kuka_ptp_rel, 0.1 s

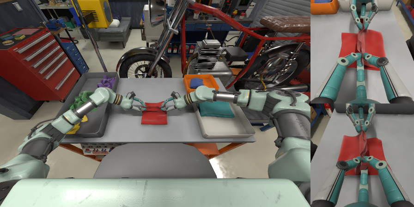R joints 74 43 -104 97 140 -33 54, 483 -53 948, 3 82 -58, 88 -30 -37, 0, tips 0 -8 148, 7 3 148, -2 8 148. L joints 41 41 -51 98 116 -68 82, 482 74 949, 5 -82 -58, -87 -32 38, 0, tips 0 9 149, 7 -4 148, 0 -6 146. Torso joints 460. Base. Head 0 52. Camera 102 0 1489, 61 0 -79, 0 -100 0

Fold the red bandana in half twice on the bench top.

R: PTP_REL {A1 -1.02, A2 -0.77, A3 1.33, A4 -2.27, A5 0.78, A6 -1.94, A7 1.99}
R: GRIP(19.2)
L: PTP_REL {A1 0.65, A2 -0.86, A3 -0.45, A4 -2.54, A5 1.38, A6 -0.66, A7 0.83}
L: GRIP(17.4)
